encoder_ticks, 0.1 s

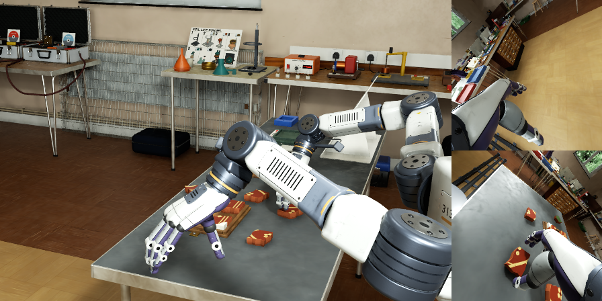R joints 67 128 -90 87 144 -68 -95, 182 -662 47, 3 -4 -100, 80 60 0, 79, tips 15 0 124, 24 94 125, 7 94 125, -10 40 66, -22 39 59. L joints 105 2 -84 72 -112 88 -111, 619 -88 218, 0 0 -100, -100 0 0, 96, tips 15 12 123, 21 -106 124, 4 -106 125, -13 -107 122, -28 -104 102. Torso joints 518. Base. Camera 796 766 688, -26 -92 -30, -96 27 2
2814,3506,1020,3043,3691,1275,969,79,15,0,124,24,94,125,7,94,125,-10,40,66,-22,39,59,3246,2074,1089,2868,773,3046,787,96,15,12,123,21,-106,124,4,-106,125,-13,-107,122,-28,-104,102,518,0,0,2048

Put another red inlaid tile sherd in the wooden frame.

2819,3500,1009,3041,3690,1282,965,77,15,0,124,24,93,125,7,93,125,-10,40,66,-22,39,59,3247,2074,1089,2868,773,3046,787,96,15,12,123,21,-106,124,4,-106,125,-13,-107,122,-28,-104,102,518,0,0,2048
